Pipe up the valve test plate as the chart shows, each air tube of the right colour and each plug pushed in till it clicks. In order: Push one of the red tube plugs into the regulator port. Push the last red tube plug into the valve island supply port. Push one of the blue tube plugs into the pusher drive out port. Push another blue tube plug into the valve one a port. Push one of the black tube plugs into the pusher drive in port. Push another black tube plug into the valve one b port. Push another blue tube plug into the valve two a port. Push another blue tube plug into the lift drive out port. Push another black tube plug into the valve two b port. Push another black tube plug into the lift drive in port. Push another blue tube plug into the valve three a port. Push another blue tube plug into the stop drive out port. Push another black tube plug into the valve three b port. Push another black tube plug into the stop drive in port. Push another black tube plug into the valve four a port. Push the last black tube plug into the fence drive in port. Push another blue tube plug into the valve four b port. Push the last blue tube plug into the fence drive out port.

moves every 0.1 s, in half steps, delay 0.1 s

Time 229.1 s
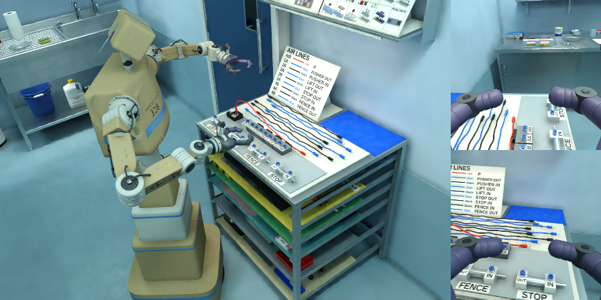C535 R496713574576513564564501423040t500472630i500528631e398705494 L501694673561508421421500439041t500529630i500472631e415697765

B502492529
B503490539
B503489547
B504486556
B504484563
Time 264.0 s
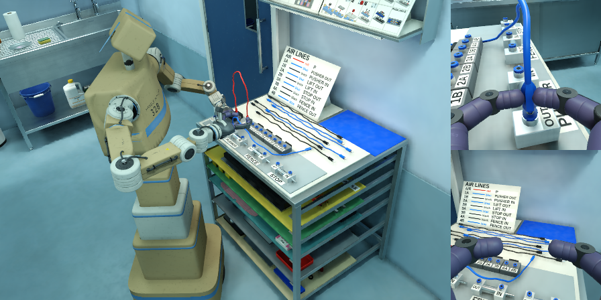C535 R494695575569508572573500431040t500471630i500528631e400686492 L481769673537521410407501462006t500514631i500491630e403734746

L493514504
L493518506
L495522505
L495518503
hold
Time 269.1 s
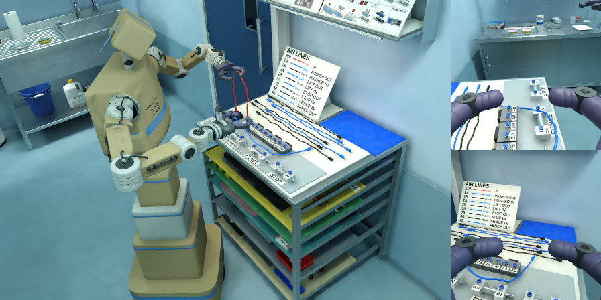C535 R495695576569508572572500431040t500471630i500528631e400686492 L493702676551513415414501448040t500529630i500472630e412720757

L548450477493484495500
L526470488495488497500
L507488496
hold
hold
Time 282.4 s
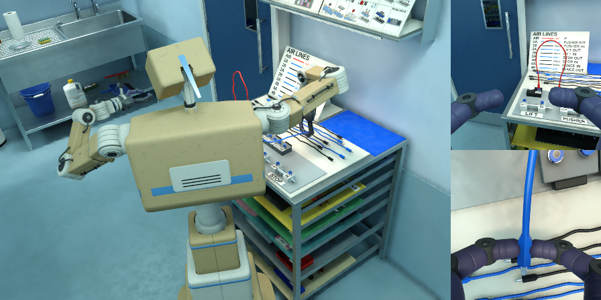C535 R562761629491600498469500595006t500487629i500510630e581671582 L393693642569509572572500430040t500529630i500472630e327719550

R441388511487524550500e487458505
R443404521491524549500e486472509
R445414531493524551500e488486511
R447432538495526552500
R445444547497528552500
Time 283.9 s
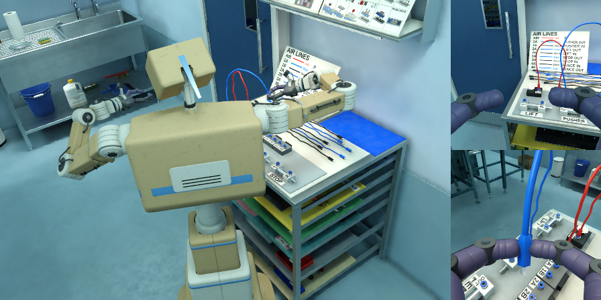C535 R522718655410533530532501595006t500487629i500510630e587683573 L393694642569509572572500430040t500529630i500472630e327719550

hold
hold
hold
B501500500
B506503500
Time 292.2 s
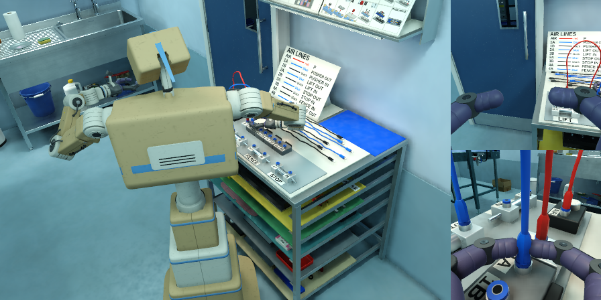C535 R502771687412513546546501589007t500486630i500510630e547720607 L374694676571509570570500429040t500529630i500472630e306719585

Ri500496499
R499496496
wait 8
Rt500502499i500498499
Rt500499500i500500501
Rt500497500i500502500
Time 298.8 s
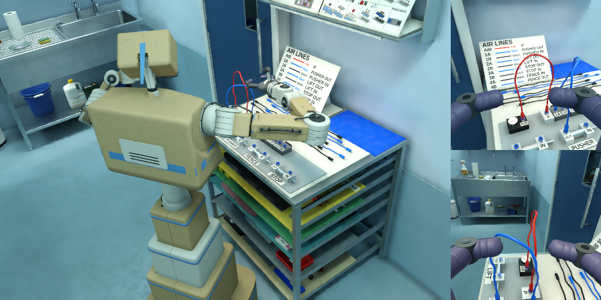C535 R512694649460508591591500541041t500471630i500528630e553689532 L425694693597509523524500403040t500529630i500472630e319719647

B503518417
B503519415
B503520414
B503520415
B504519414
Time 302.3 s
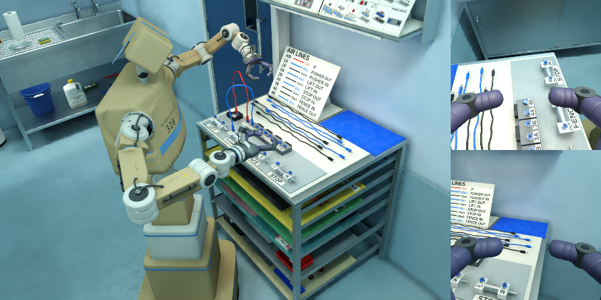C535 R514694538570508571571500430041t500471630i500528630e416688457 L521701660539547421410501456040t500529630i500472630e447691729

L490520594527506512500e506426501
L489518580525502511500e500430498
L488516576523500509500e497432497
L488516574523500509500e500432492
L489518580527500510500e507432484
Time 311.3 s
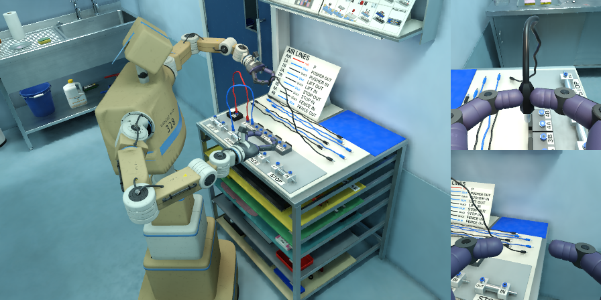C535 R514694538570508571571500430041t500471630i500528630e416689457 L528708662555533423419501442005t500512630i500490630e435679736

hold
hold
hold
L498498498
hold
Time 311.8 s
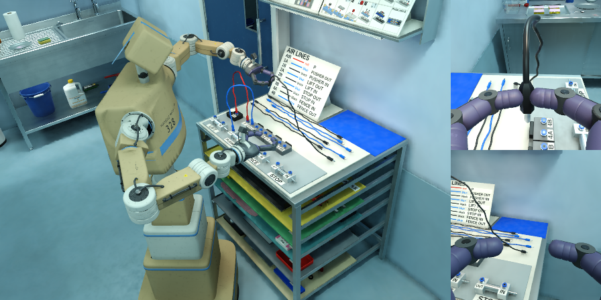C535 R514694538570508571571500430041t500471630i500528630e416689457 L529708661559529425421501438005t500512630i500490631e433680737

B501496504
B502488515
B504479528
B507470540
B509461551
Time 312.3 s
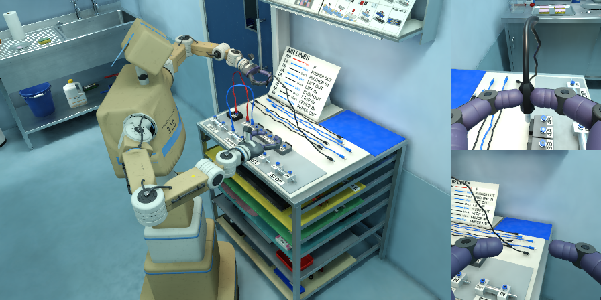C535 R517694539567508574574500433041t500471630i500528630e423689453 L526708663563529428424501435006t500512630i500490631e427680733

B511453561
B512449567
B514444574
B515443576
B515441577
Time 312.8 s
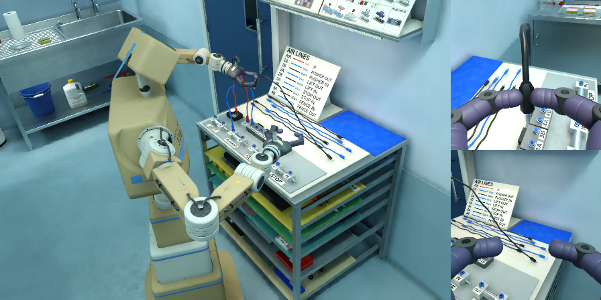C535 R534694542546508589589500454041t500471630i500528630e460689437 L511708664579529446444501417006t500512630i500490631e401680711

B514444574
B514446572
B512450566
B510457556
B508465546
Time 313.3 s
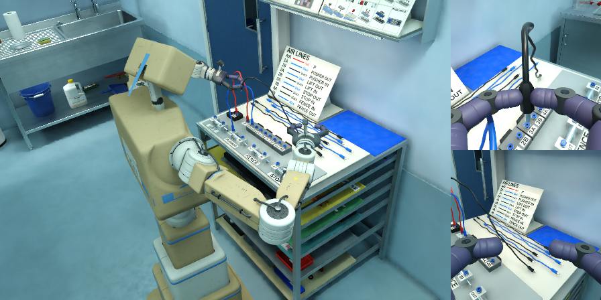C535 R550694549523507597597500477041t500471630i500528630e508689430 L498708662590529467465501406006t500512630i500490631e377680677

B506473535
B503484521
B501493509
hold
hold
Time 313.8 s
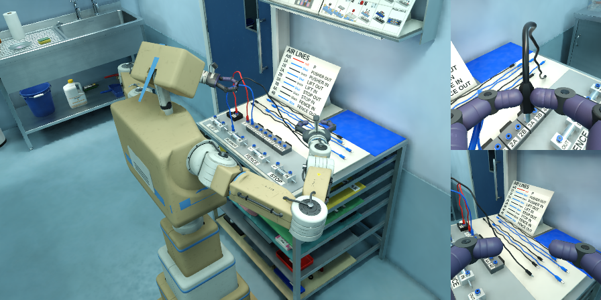C535 R556694554512508599599500488041t500471630i500528630e528689431 L492708661593529477476501403006t500512630i500490631e370680662

hold
hold
hold
hold
hold
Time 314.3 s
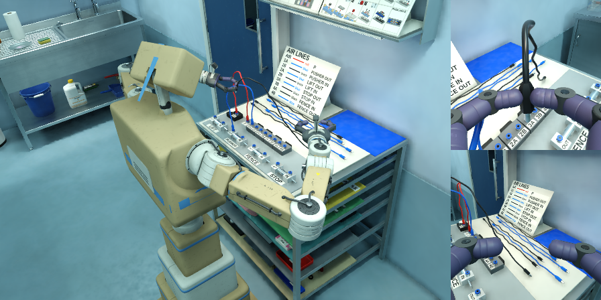C535 R556694554512508599599500488041t500471630i500528630e528689430 L492708661593529477476501403006t500512630i500490631e370680662

hold
L499498494498490492500
L500496490497480484500
L500496482497470478500
L503498477499462476500
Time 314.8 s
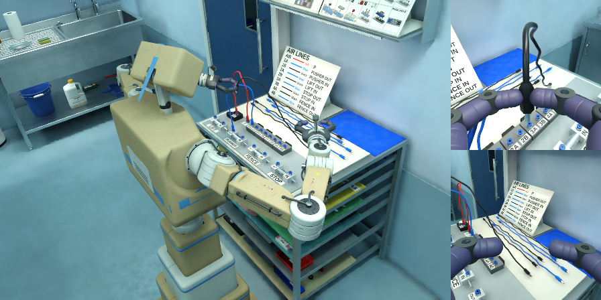C535 R556694554512508599599500488041t500471630i500528630e528689431 L492708660597522486486501401006t500512630i500490631e368680661

L501510479499458476500
L500532484500460480500
L500570492501472487500
L501600496501484494500
L500614498501490496500
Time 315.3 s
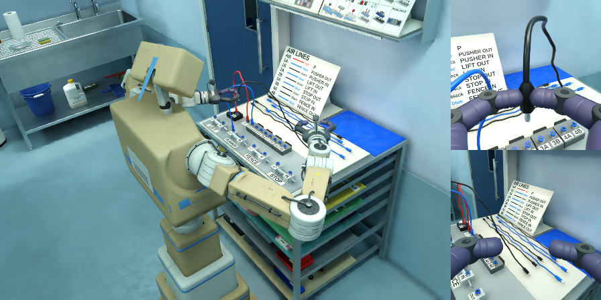C535 R556694554512508599599500488041t500471630i500528630e528689431 L493718657598506516516500401006t500512630i500490631e373688662

R496496499 L498614498502494498500e559566497
L498614498e553566490
L499616496500498500500e549574481
L499604496e540570477
L500584498500498500500e534558476
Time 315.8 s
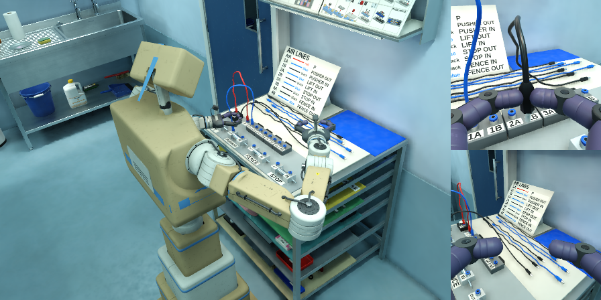C535 R556694554512508599599500488041t500471630i500528630e528688430 L493749657598505520520500402005t500512630i500490631e386706660

L498562498e526542480
L497546497
L497522497
L498506498
L498498500
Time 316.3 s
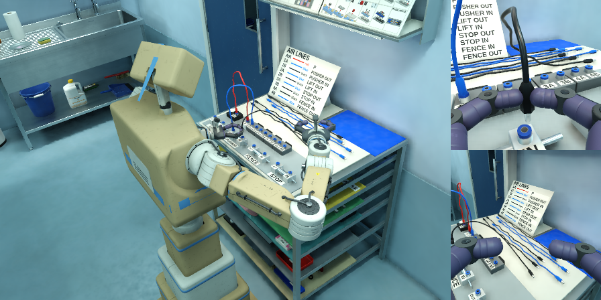C535 R556694554512508599599500488041t500471630i500528630e528688430 L493762657598505520520500402006t500512630i500490631e392717656

hold
hold
hold
hold
L496498501
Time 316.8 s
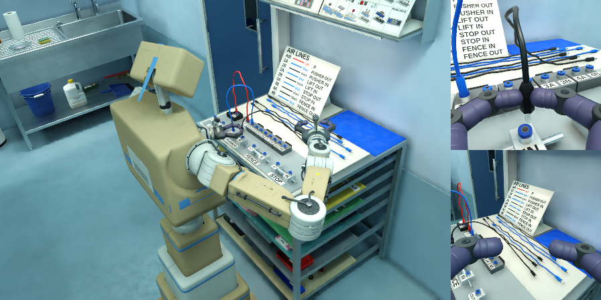C535 R556694554512508599599500488041t500471630i500528630e528688430 L493762657598505521521500402006t500512630i500490631e392717656

hold
hold
hold
L497504503
L495512505
L499516504
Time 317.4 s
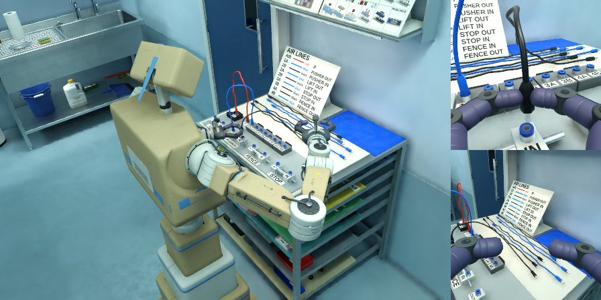C535 R556694554512508599599500488041t500471630i500528630e528688430 L493763658598505521521500402006t500512630i500490631e392717655

L505514503
L504510501
L498506498
L491508498
L489508498
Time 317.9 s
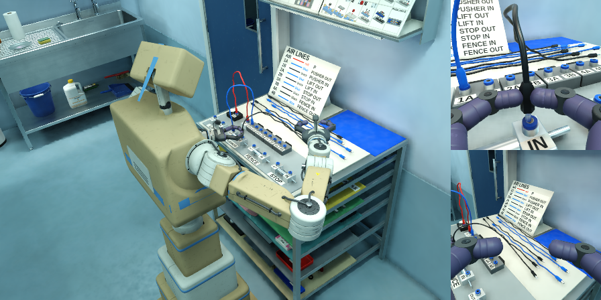C535 R556694554512507599599500488041t500471630i500528630e528688431 L494767659598505521521500402006t500512630i500490631e393720654

L491508498
L491508498
hold
hold
hold
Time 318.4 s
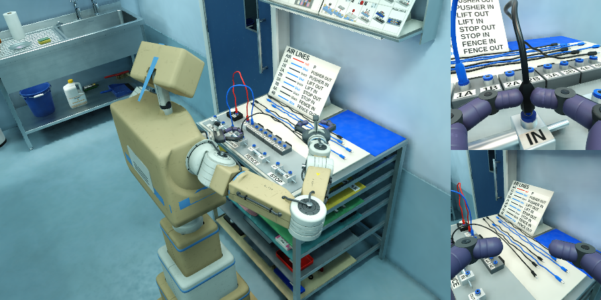C535 R556694554512507599599500488041t500471630i500528630e528688430 L493768658598504521521500402006t500512630i500490631e393721653

L495502497t500486490i500520486
L497504497
L497508495
L495514495i500521485
L495520495
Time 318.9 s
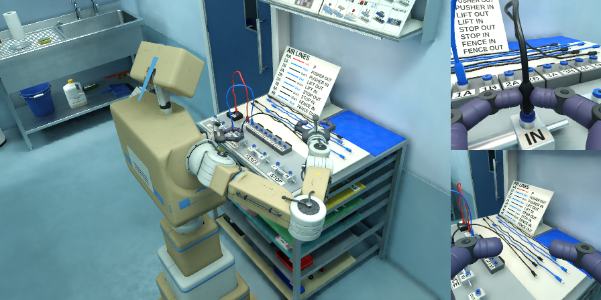C535 R556694554512507599599500488041t500471630i500528630e528688430 L493768658598504521521500402006t500512630i500490631e394721653

L495524495
hold
hold
L495512495
L495508495
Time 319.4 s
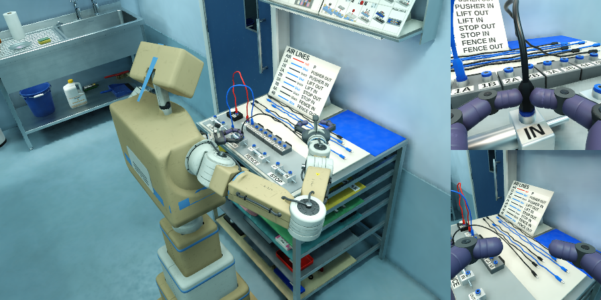C535 R556694554512507599599500488041t500471630i500528630e528689431 L493770658598504521521500402006t500512630i500489631e394723651

hold
hold
hold
hold
L495504497
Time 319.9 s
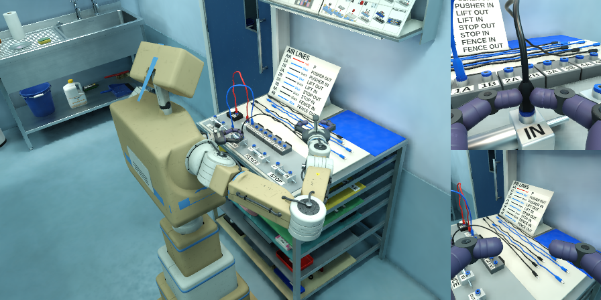C535 R556694554512507599599500488041t500471630i500528630e528689431 L493770658598504521521500402006t500512630i500489631e394723652

L495500497t500490492i500517489
L496498499t500492494i500513492
L496496499t500494496i500510494
Lt500495496i500508495
Lt500496497i500507496
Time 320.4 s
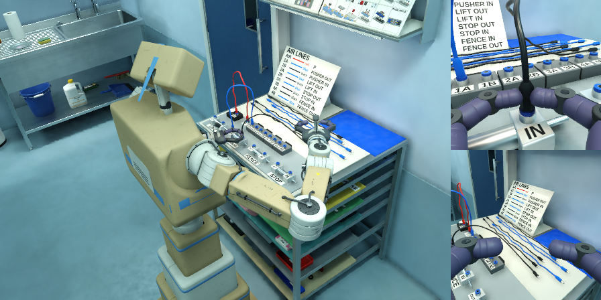C535 R556694554512508599599500488041t500471630i500528630e528688430 L493770658598505521521500402006t500512630i500490631e394722652

L498496498i500506496
Lt500496498i500505497
Lt500497498
Li500504498
hold
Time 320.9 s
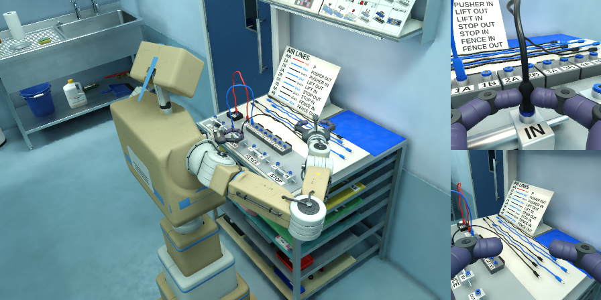C535 R556694554512508599599500488041t500471630i500528630e528688430 L493770658598505521521500402007t500512630i500489631e394722652

hold
Lt500498498
Lt500499499i500502499
Lt500499500i500501500
Lt500502500i500498500
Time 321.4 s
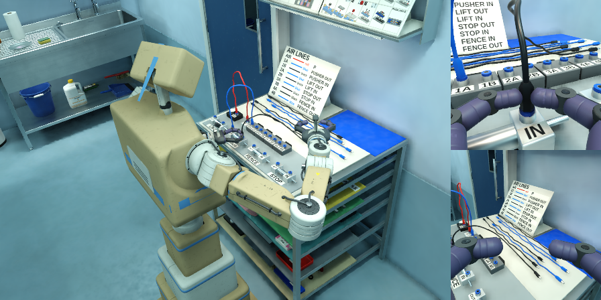C535 R556694554512508599599500488041t500471630i500528630e528688430 L493770658598505521521500402007t500513630i500489631e394722652

Lt500504500i500495500
Lt500510501i500490499
Lt500507500
L498498498i500495500
Lt500500499
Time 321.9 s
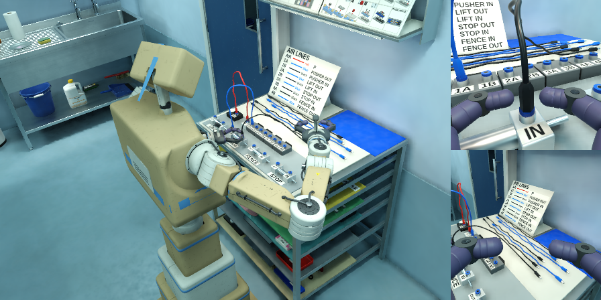C535 R556694554512508599599500488041t500471630i500528630e528688431 L493770658598505521521500402024t500521631i500480631e394722652

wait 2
L496496499
L489492498
L476482495
L463470492
L459446491t500508501i500492500e468458523
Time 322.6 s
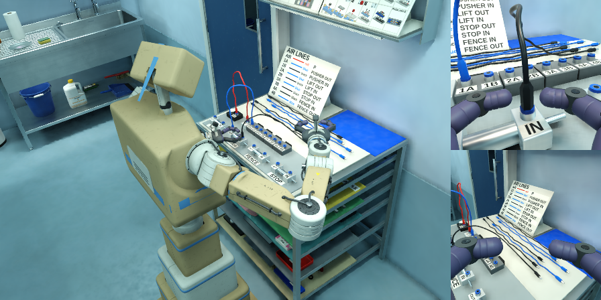C535 R556694554512507599599500488041t500471630i500528630e528688431 L490767657598505521521500402024t500521630i500480631e391720653

L463414492
L474390494
L487378495t500502500
L496374499500504498500t500501499
L500376500500508498500
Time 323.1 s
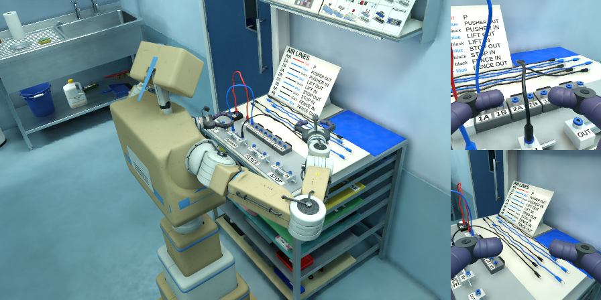C535 R556694554512507599599500488041t500471630i500528630e528688431 L483742656598506521521500402040t500528631i500472631e379704660

L507380494500516500500
L517386484500528500500
L530396471500534502500
L549412454500536502500
L563420443500536502500
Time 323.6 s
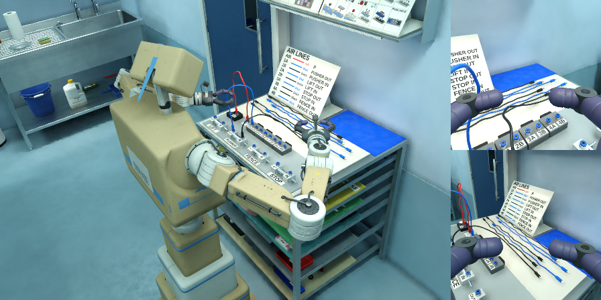C535 R556694554512507599599500488041t500471630i500528630e528689431 L488713651600506501501501400040t500529630i500472631e366686660

L569422442500536502500
L559432452501530504500e556484520
L536454467501522504500
L521470477500518502500e528508506
L515476484500514500500e523532503
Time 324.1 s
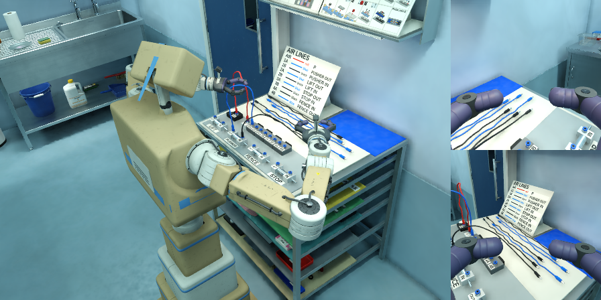C535 R556694554512508599599500488041t500471630i500528630e528688431 L503697637597508475475501403040t500529630i500472631e377682664

Le515526501
hold
hold
L498496498
B500499501
B501499507
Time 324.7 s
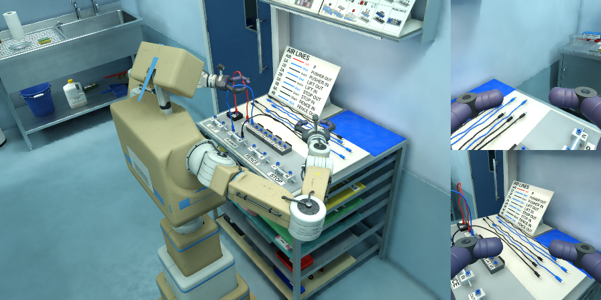C535 R556694554512508599599500488041t500471630i500528630e528689430 L504695636595508471471501404040t500529630i500472631e380686664

B501499516
B502498526
B503497536
B504497545
B504497554
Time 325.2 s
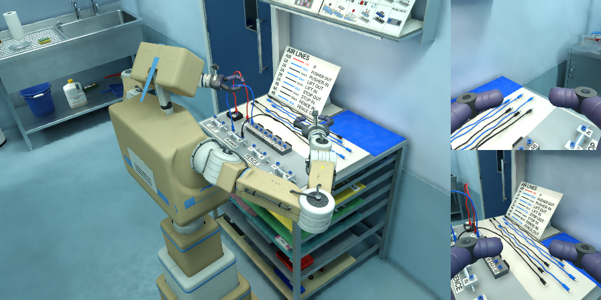C535 R555694563505508600600500495041t500471630i500528630e537689438 L497695641597508478478501402040t500529630i500472631e371686660

B505496561
B505495568
B506495574
B506495577
B506494579
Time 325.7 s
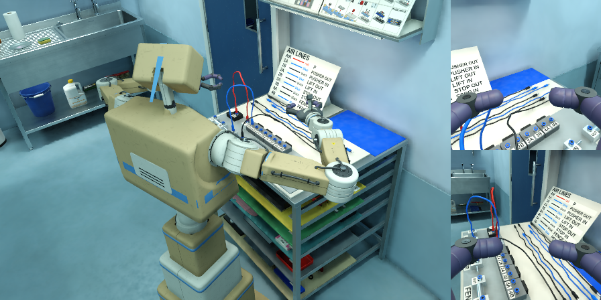C535 R547694592481508598598500519041t500471630i500528630e559689466 L473695654600508502502501400040t500529630i500472631e346686642

B507494580
B507495580
B506495580
B506495575
B506495571
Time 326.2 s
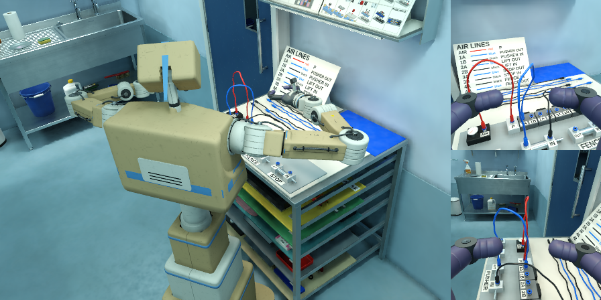C535 R529694624453508588588500547041t500471630i500528630e577689507 L440695661595508531531501405040t500529630i500472631e321686613

B505495563
B505496558
B504497549
B503497540
B502498530
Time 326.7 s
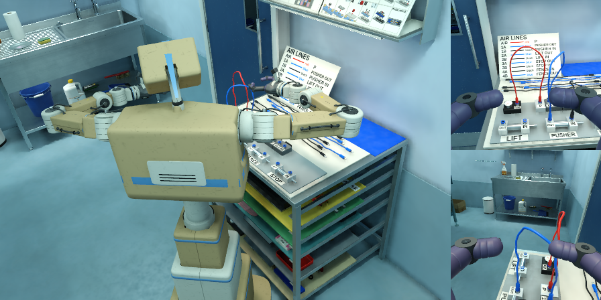C535 R508694644434508575575500566041t500471630i500528630e582689541 L413695660585508552552501415040t500529630i500472631e309686586

B501498519
B501499509
hold
hold
hold
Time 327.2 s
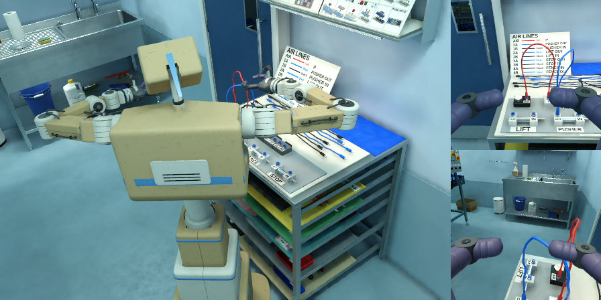C535 R502694649429508570571500571041t500471630i500528630e582689551 L406695659582508557557501418040t500529630i500472631e307686578

hold
R501496496495498495500e495524505
R509496494492496490500e490546508
R517498492489498488500e485554514
R540498485483496481500e487532517
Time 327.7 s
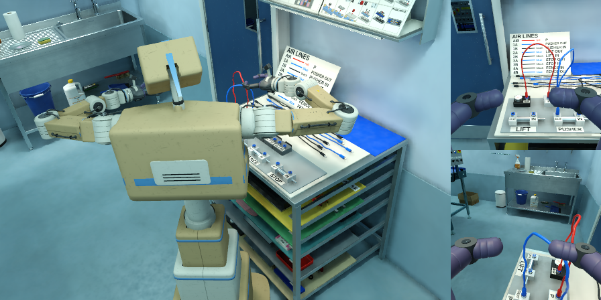C535 R503694648429514569569500572041t500471630i500528630e581693551 L406695659582508557557501418040t500529630i500472631e307686578

R572496474473488471500e500480516
R598500464470482466500e507444515
R614504460472482467500
R616514460475482469500e502436518
R610524461477486470500e502432516
